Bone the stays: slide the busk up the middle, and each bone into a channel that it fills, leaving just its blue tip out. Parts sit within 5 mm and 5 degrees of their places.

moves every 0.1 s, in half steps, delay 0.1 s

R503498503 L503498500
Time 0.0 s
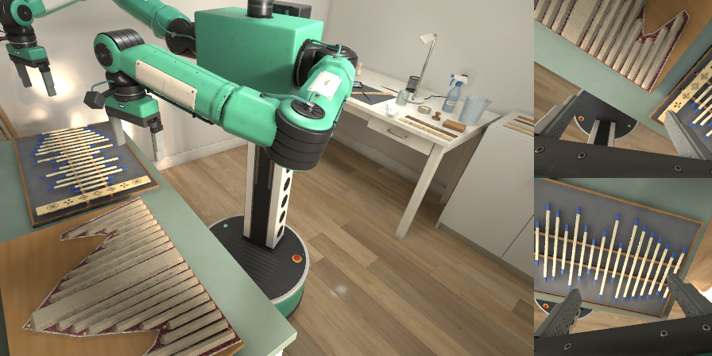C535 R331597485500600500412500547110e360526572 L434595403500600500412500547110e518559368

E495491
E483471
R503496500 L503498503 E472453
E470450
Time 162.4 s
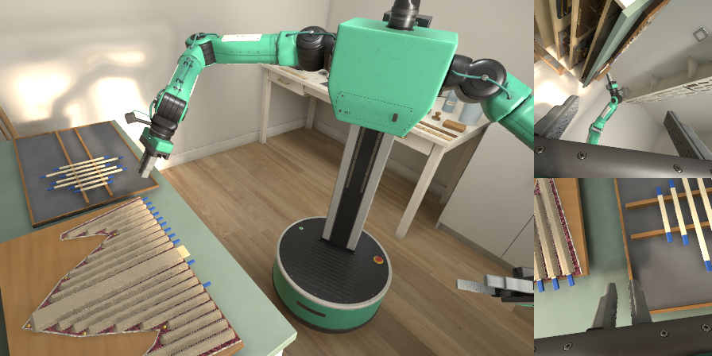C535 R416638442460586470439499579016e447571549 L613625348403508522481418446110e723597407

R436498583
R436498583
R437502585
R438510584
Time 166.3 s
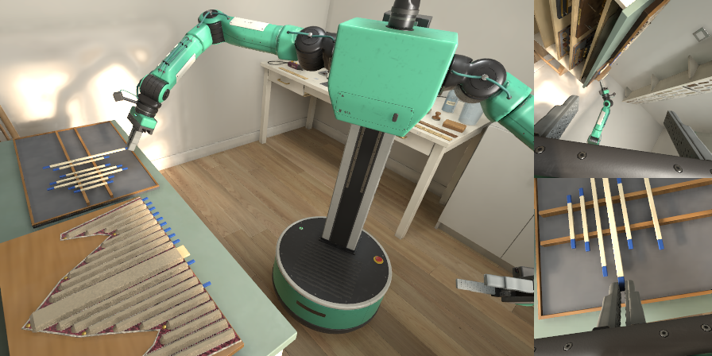C535 R398638475460587470439499580007e454556570 L613625348403508522481418446110e723598407

R596502444
R595500446
R595498446
R593496445
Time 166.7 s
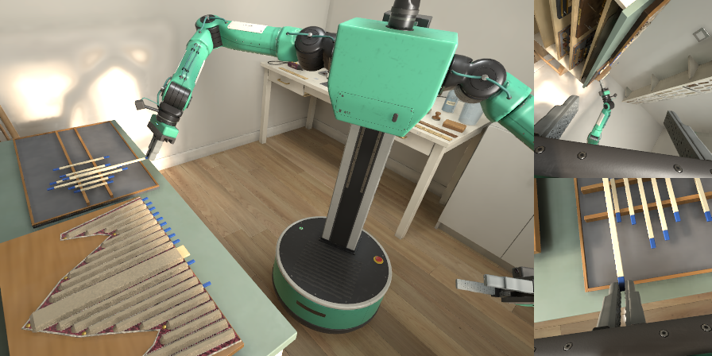C535 R418639462460587470439499580007e452560566 L613625348403508522481418446110e723598407

R594496443e481534446
R597500443500502500500
R597498440
R597502443
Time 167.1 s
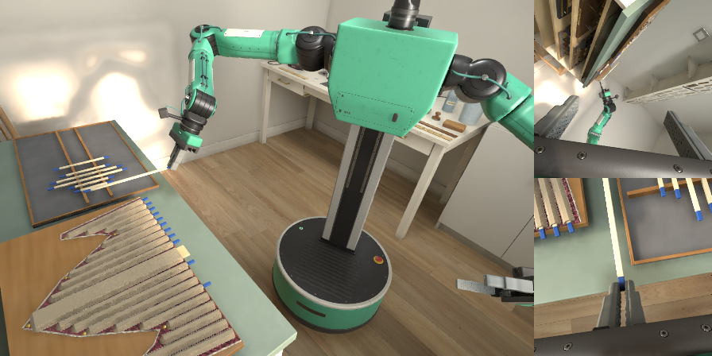C535 R439638450459586470440499580007e448568555 L613625348403508522481418446110e723597407

R593500442
R590498443
R592498444e497546408
R593498442e503544400
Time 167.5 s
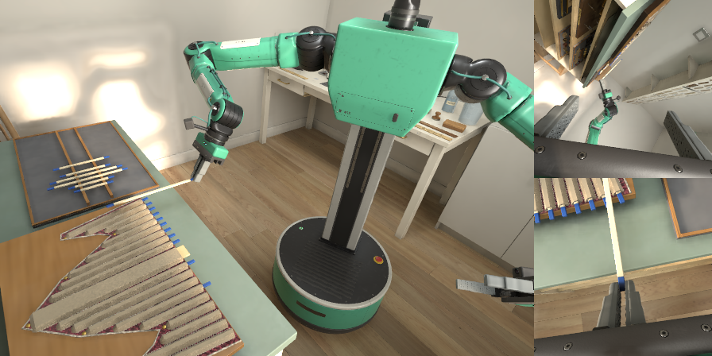C535 R459638437460587470440499580007e446579538 L613625348403508522481418446110e723597407

R597498440e510548393
R599500440e519550387
R598502438e527546385
R593502438e535542388
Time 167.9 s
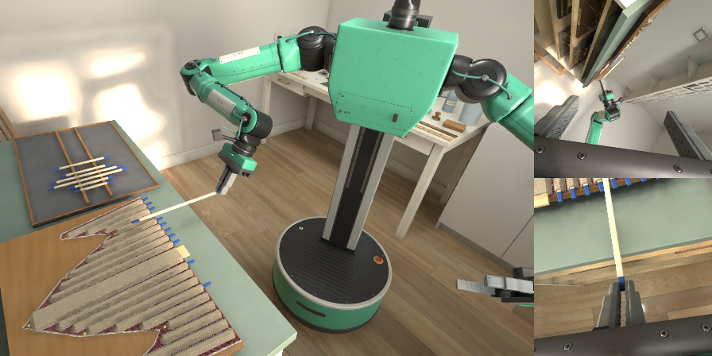C535 R480639423460587471440499580007e448589515 L613625348403508522481418446110e723598407

R592500439e540538392
R593498442498500499500e548532395
R593496442e554526396
R594496443e563524398
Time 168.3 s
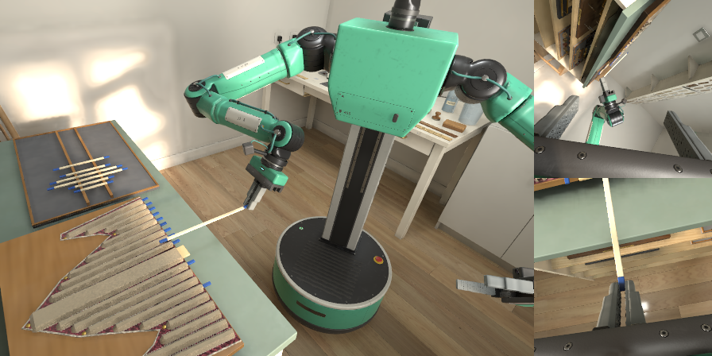C535 R500639410460587471440500580007e457597492 L613625348403508522481418446110e723597407

R584498451e559520414
R565502462e548514436
R534514479
R506526495
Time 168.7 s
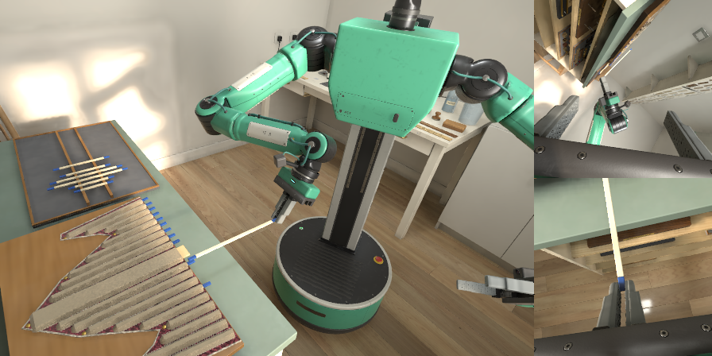C535 R518639398460587471440499580007e469601473 L613625347403508522481418446110e723597407

R494528501
R497522501
hold
R501502503
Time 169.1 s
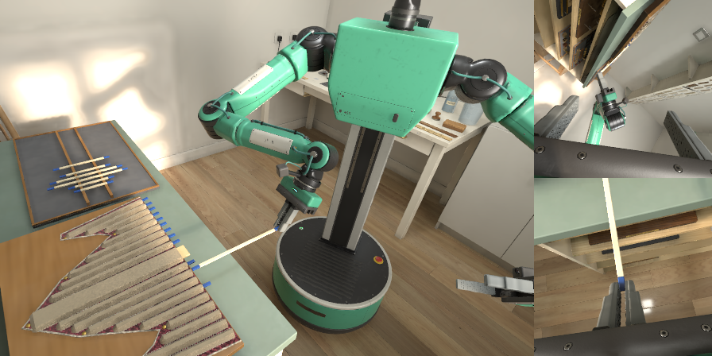C535 R519645397460587470440500580007e470604473 L613625348403508522481418446110e723597407

hold
hold
R499498502
hold
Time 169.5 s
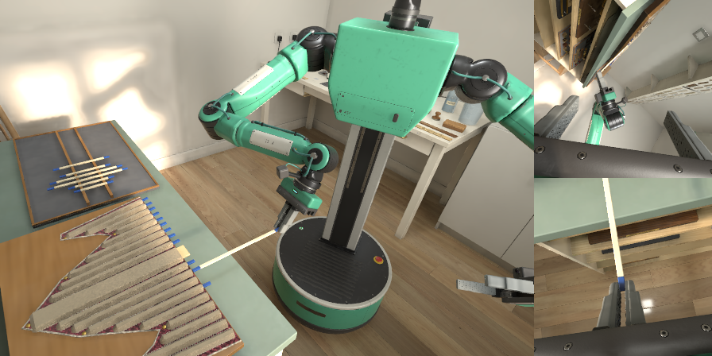C535 R519645397460587470440500580007e470604474 L613625348403508522481418446110e723597407

R499498502
R498498503
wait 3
R499502504
R498504506
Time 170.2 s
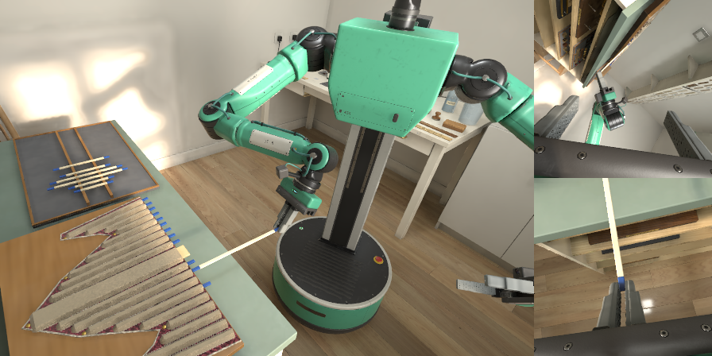C535 R519645397460587470440500580007e470604474 L613625348403508522481418446110e723597407

hold
R498500503
R494500498
R491498496
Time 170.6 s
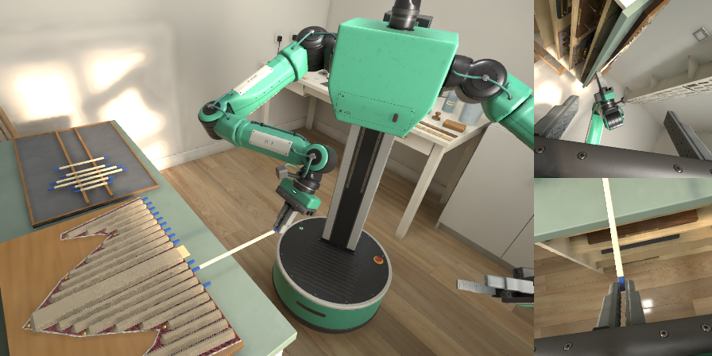C535 R519646398460587470440500580007e470604474 L613625348403508522481418446110e723597407

R489498495
R488500497
R491498499
hold
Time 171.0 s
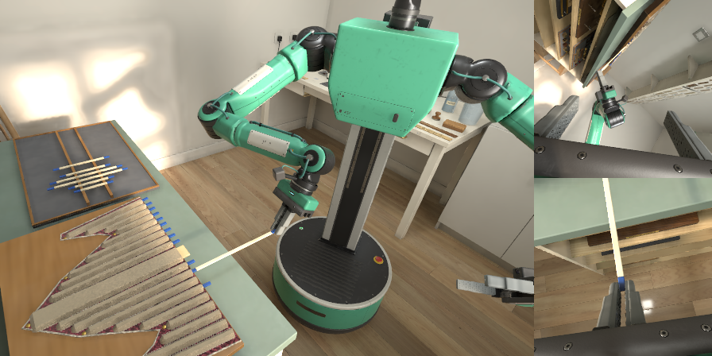C535 R517646396460587470440500580007e469604475 L613625348403508522481418446110e723597407

R499498502
hold
R496498499
R479498488
R459496472e491482499
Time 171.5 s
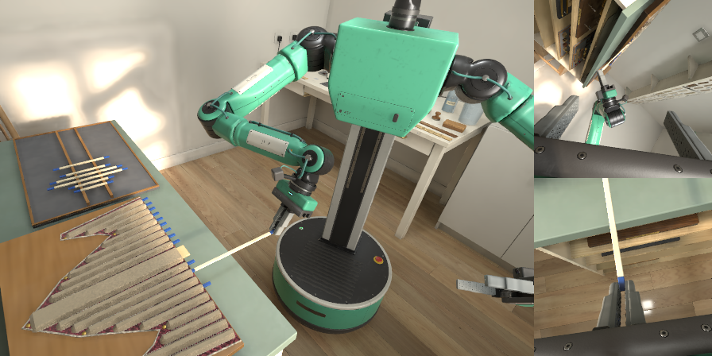C535 R516646396460587470440500580007e469604475 L613625348403508522481418446110e723597407

R438498456e491478496
R426500442e492478494
R417500436e494480491
R414498434e496480488
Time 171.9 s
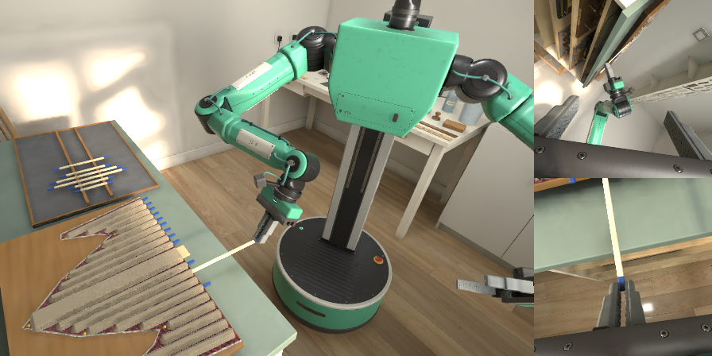C535 R504646386460587471440499580007e467600475 L613625348403508522481418446110e723597407

R413496436
R412496437
R417496441
R423496445
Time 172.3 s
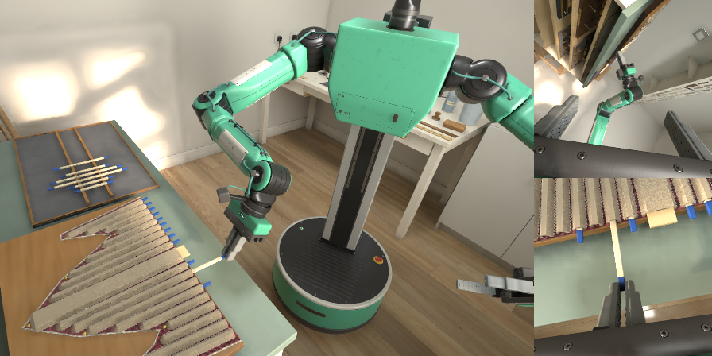C535 R485646372460587471440500580007e467596472 L613625348403508522481418446110e723597407

R447496461e510486478
R472496481e507488483
R490496493
hold
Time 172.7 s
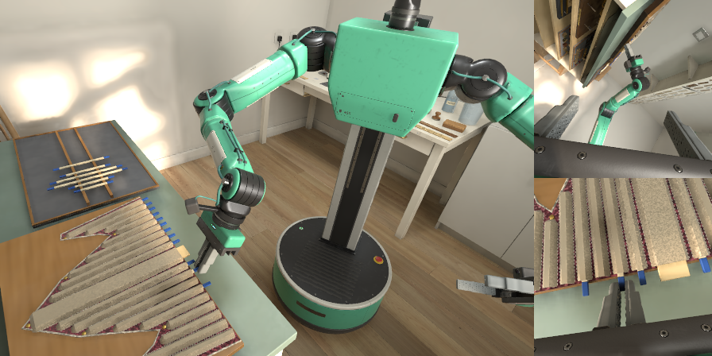C535 R473646363460587471440500580007e468593468 L613625348403508522481418446110e723597407

hold
R500498500500500500514
R500498500500500500509
hold
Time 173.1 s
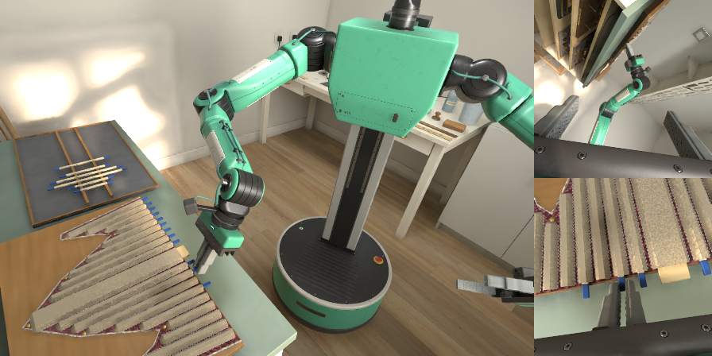C535 R473646362460587471441500580017e468593468 L613625348403508522481418446110e723597407

hold
R501496506
R508480510
R510462517
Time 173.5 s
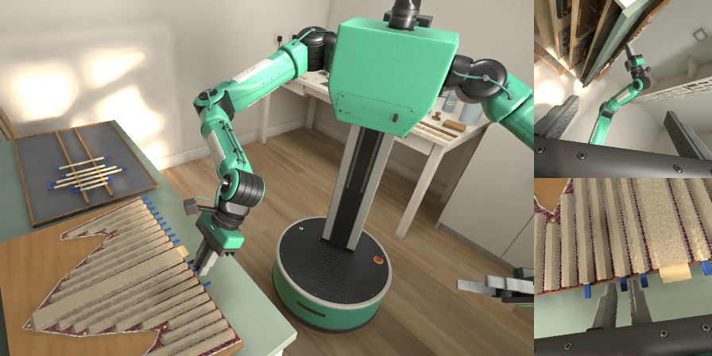C535 R473645362460587471440500580016e468593468 L613625348403508522481418446110e723597407

R487462537
R455474562
R435484577
R429490582500500500500e452486581
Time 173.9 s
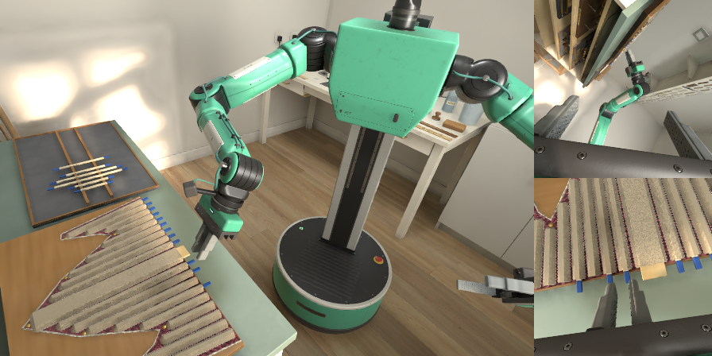C535 R470639370460587470440500580016e463591475 L613625348403508522481418446110e723597407

R432496582e456484582
R436498580e462488583
R436498583e467488584
R435498584
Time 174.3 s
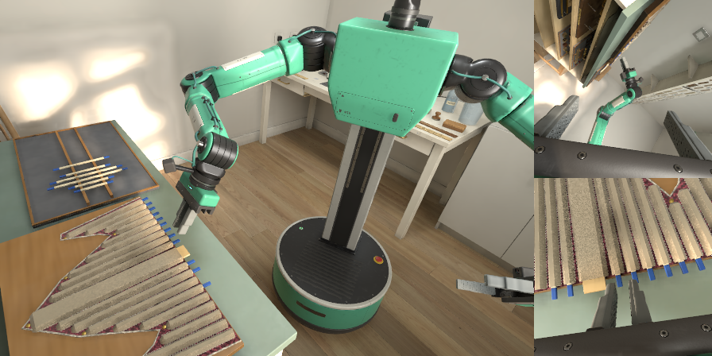C535 R455638387460587470440500580016e453588494 L613625348403508522481418446110e723597407

R433500587
R432502592
R434502590
R434498586500498500500
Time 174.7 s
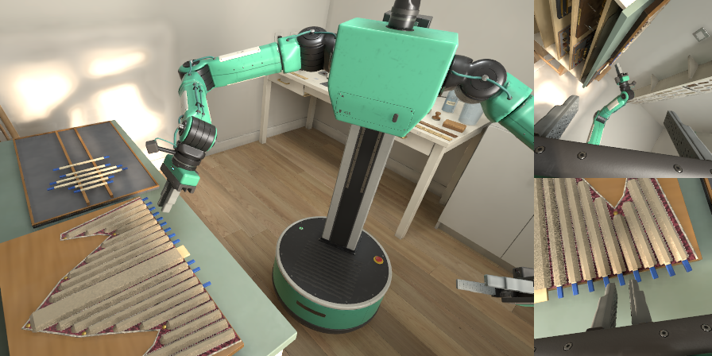C535 R441638406460587470440500580016e447585514 L613625348403508522481418446110e723597407

R436500583e492468579
R435498581e496466577
R434498586e500466578
R435496589
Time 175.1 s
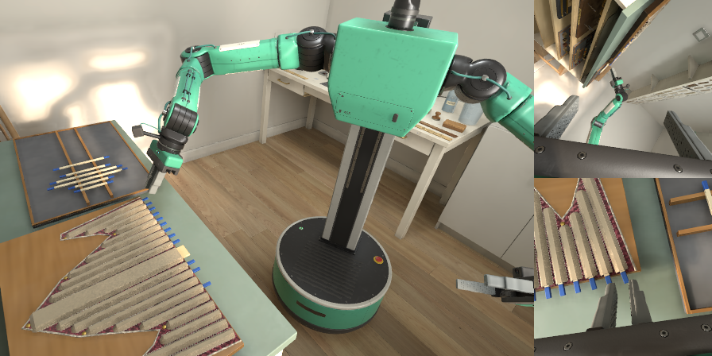C535 R427638424460587470440500580016e445578533 L613625348403508522481418446110e723597407

R437498585
R438498584
R439504579
R440510578
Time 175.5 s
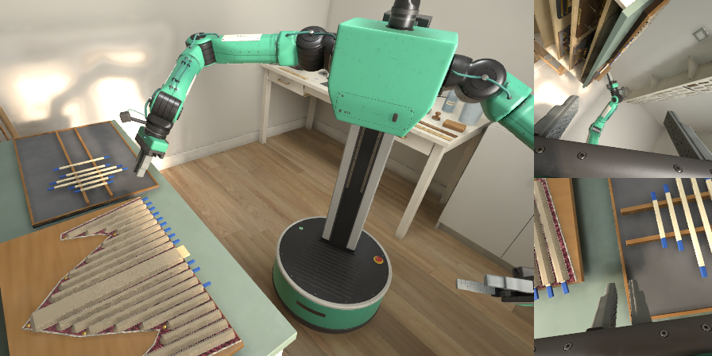C535 R412638442460587470440500580016e447571549 L613625348403508522481418446110e723597407

R440518580
R445522581
R454522568
R466518547
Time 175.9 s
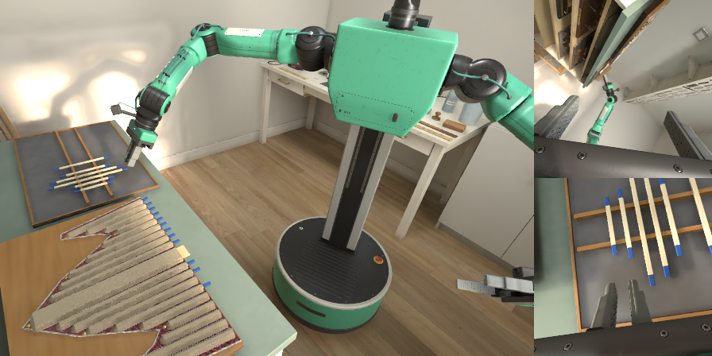C535 R399642459460587470440500580016e450565560 L613625348403508522481418446110e723597407

R480510525
hold
hold
hold
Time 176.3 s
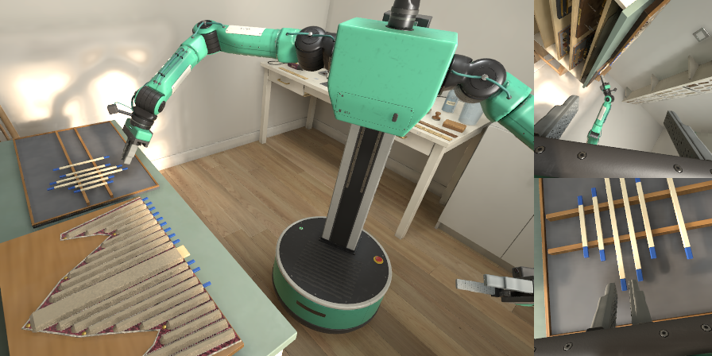C535 R394645466460587470440500580016e450563562 L613625348403508522481418446110e723598407

hold
hold
R504498501
hold
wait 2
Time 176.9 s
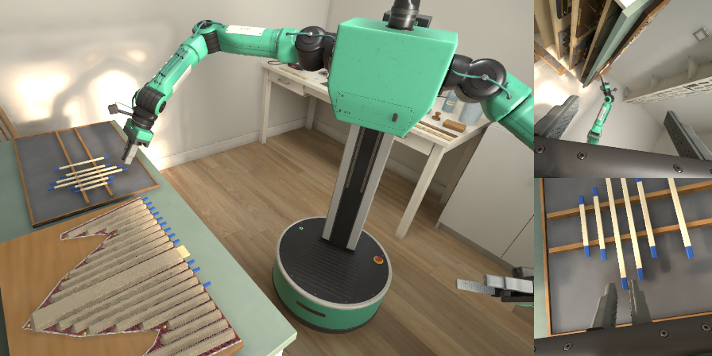C535 R395645466460587470440500580016e450563562 L613625348403508522481418446110e723597407

R499512502
R497524501
R500530500
R502530504
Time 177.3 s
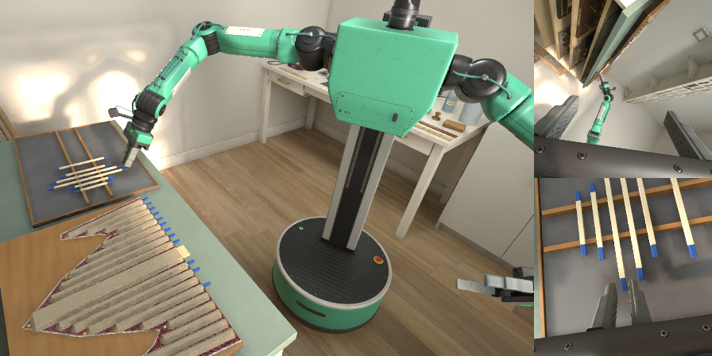C535 R394648465460587470440500580016e450564562 L613625348403508522481418446110e723597407

R502520504
R501508503
hold
hold
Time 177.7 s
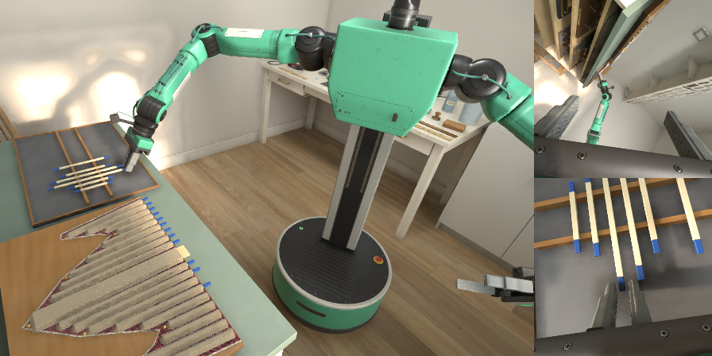C535 R394652466460587470440500580016e450566560 L613625348403508522481418446110e723597407

R503498499500500500484
hold
hold
hold
R502494501
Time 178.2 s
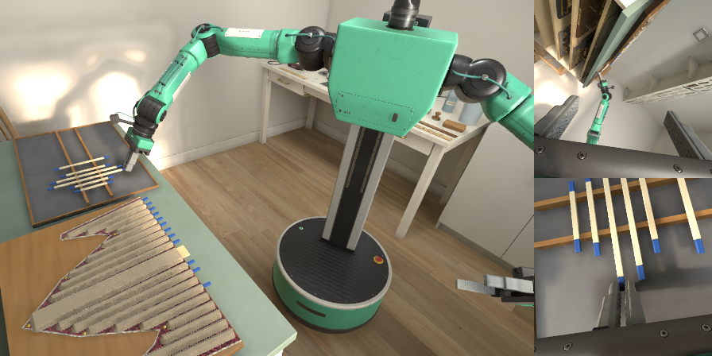C535 R394652466460587470440500580007e450566560 L613625348403508522481418446110e723597407

R502482501
R506464499
R522442489
R544432479
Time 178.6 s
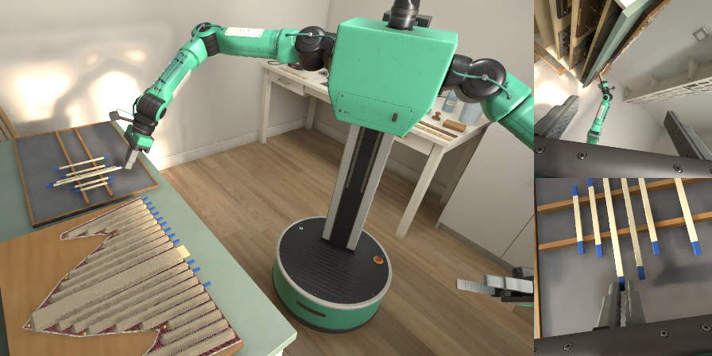C535 R395649465460587470440500580007e450565561 L613625348403508522481418446110e723597407

R568450461
R585476449
R593496442
R592502439
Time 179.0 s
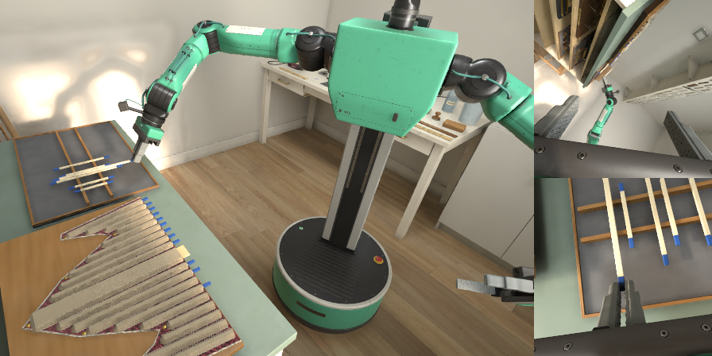C535 R408639458460587470440500580007e450564561 L613625348403508522481418446110e723598407

R594500441e487528452
R596498444e487526448
R597498447
R599500447500502500500
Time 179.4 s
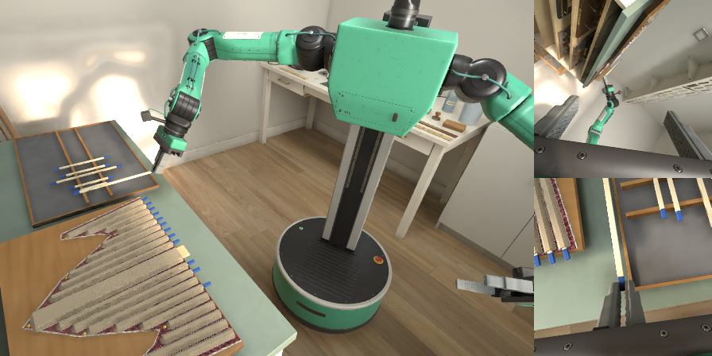C535 R428639445460587470440500580007e447570552 L613625348403508522481418446110e723597407

R597496443
R597496440
R599496444e498540414
R599496447e502536412
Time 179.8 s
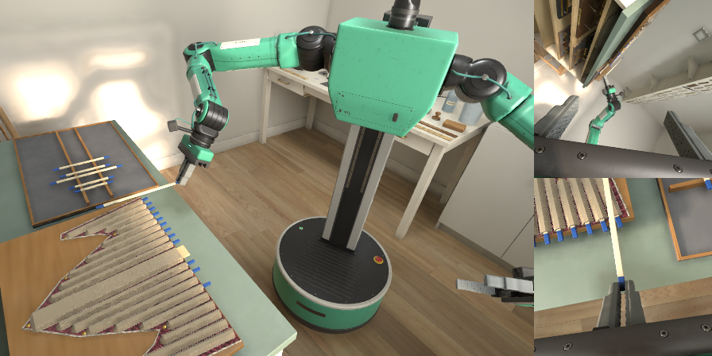C535 R450639432460587471441500580007e446579537 L613625348403508522481418446110e723597407

R592498447e509538409
R590500446e515540404
R592500444500502500500e521540398
R593500442e528540398
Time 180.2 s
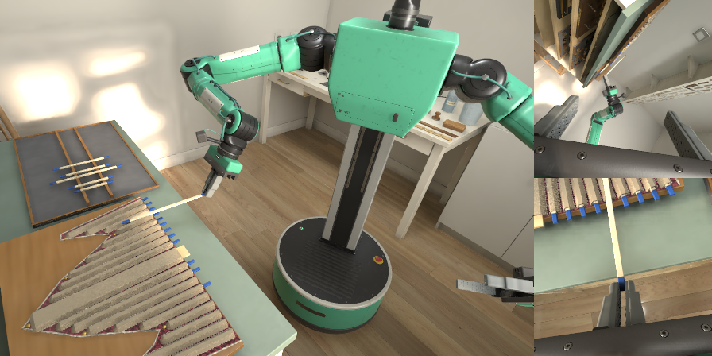C535 R470639420460587471441499580007e448587517 L613625348403508522481418446110e723597407

R594502443e536538398
R592506447e539534403
R595506446e546528401
R598504446
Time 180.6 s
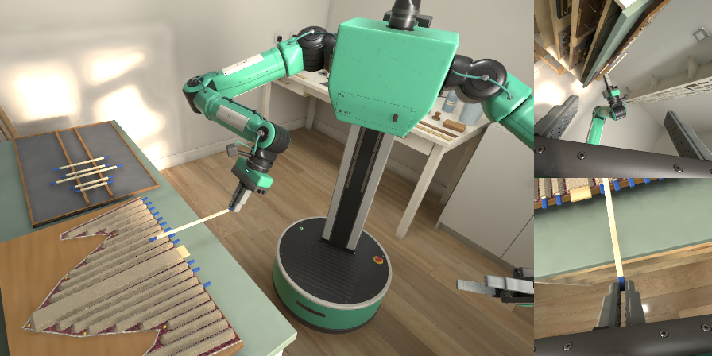C535 R488639408459587471441499581007e455595495 L613625348403508522481418446110e723597407

R596502444
R592500447498500499500
R579498455e556512425
R560500466e544504443
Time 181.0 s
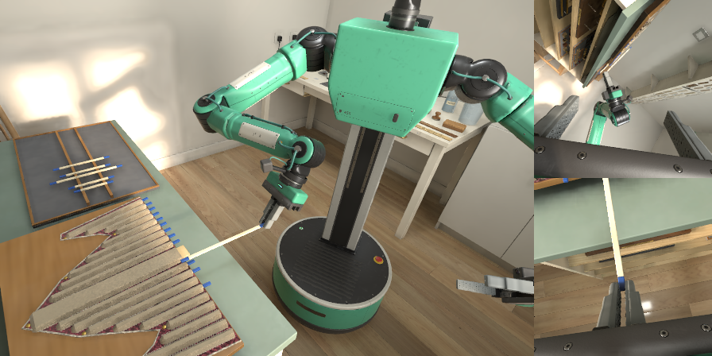C535 R512641394459587471442499581007e468601475 L613625348403508522481418446110e723597407

R532510481
R508522496
R496522502
R494516501
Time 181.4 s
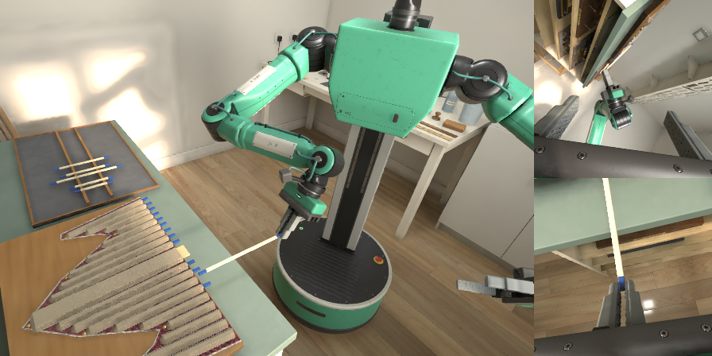C535 R520643389459587471442500581007e474603468 L613625348403508522481418446110e723597407

R497508501500502500500
R499502502
hold
hold
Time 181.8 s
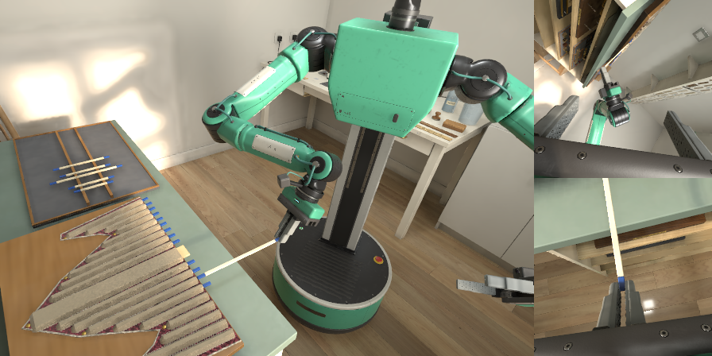C535 R519646389459587471442500582007e474604468 L613625348403508522481418446110e723597407

hold
hold
R498498503
R497498505
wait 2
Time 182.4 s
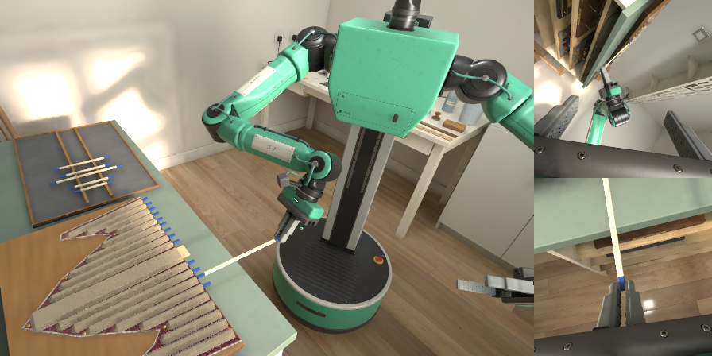C535 R519645389459587471442500582007e474604469 L613625348403508522481418446110e723597407

hold
R502500501
R501500498
R495500497
R489498495
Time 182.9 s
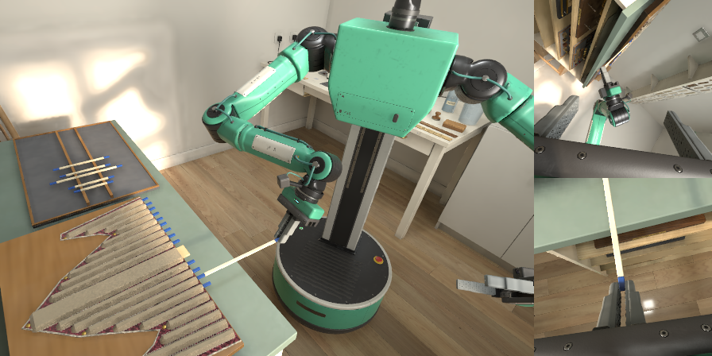C535 R519646389459587472442500582007e474604468 L613625348403508522481418446110e723597407

R487498494
R489498495
hold
hold
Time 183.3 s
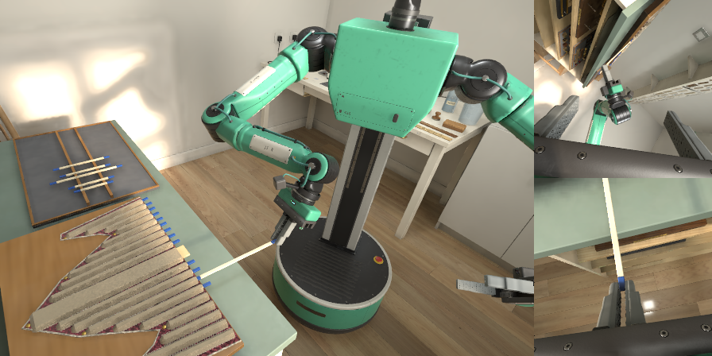C535 R517646387459587472442500582007e473604469 L613625348403508522481418446110e723597407

hold
R476498486
R454498468
R437500457e489480498
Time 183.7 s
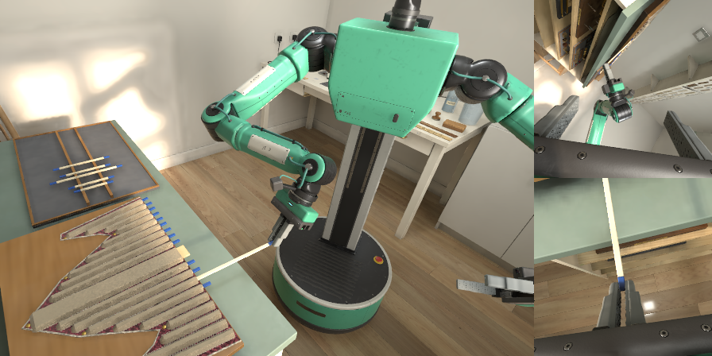C535 R514646385459587472442499582007e473603469 L613625348403508522481418446110e723597407

R431502453e491478496
R427498450e493480495
R425494451e496482492
R424496448e500484490
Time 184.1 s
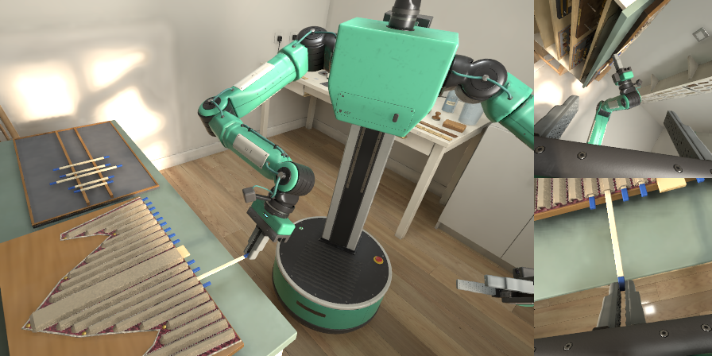C535 R499646374459587472442499582007e471599468 L613625348403508522481418446110e723597407

R422500447e506488485
R425502446e508486481
R429504452e509486480
R446504466
